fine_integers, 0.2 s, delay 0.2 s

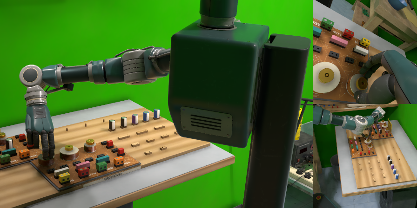R 561 -135 60, 0 0 -100, -65 76 -1, 35, tips 15 22 125, 24 72 126, 7 72 125, -10 40 66, -21 39 60. Base. Camera -150 931 705, 31 -88 -36, -94 -35 4
56143,-13485,5983,-10940,29422,-69,3538,1494,2153,12450,2402,7206,12570,654,7176,12538,-963,4037,6620,-2106,3895,5979,0,0,0

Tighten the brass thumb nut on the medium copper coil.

56120,-13454,5911,-10285,29674,-39,1988,1503,2999,12452,2404,6230,12575,652,6381,12541,-966,4049,6562,-2130,3939,5950,-10,2,1
